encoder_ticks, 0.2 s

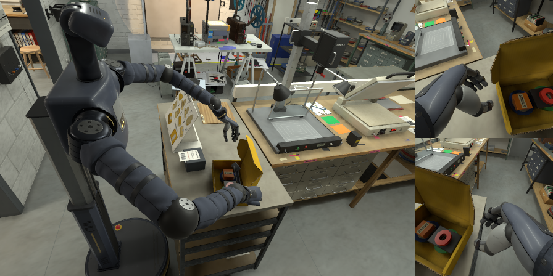R joints 78 50 -110 87 58 -16 77, 614 -198 1046, 1 52 -86, 100 -7 -3, 38, tips 15 20 124, 21 73 126, 4 74 125, -12 74 122, -28 76 110. L joints 69 42 -92 76 73 -32 52, 647 169 1049, -8 -46 -89, -99 -3 11, 34, tips 15 -23 124, 21 -71 125, 4 -71 125, -13 -72 121, -28 -74 109. Torso joints 921. Base. Camera 261 -765 1860, 20 75 -63, 98 -20 8
2931,2613,792,3038,2707,1864,2920,38,15,20,124,21,73,126,4,74,125,-12,74,122,-28,76,110,2835,2522,1005,2918,2883,1682,2645,34,15,-23,124,21,-71,125,4,-71,125,-13,-72,121,-28,-74,109,921,0,0,2048

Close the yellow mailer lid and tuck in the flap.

2994,2577,698,2990,2860,1935,2801,39,15,20,124,21,74,126,4,74,125,-12,75,122,-28,76,110,2840,2513,1010,2896,2904,1678,2618,35,15,-22,124,21,-71,125,4,-71,125,-13,-72,121,-28,-74,109,921,0,0,2048
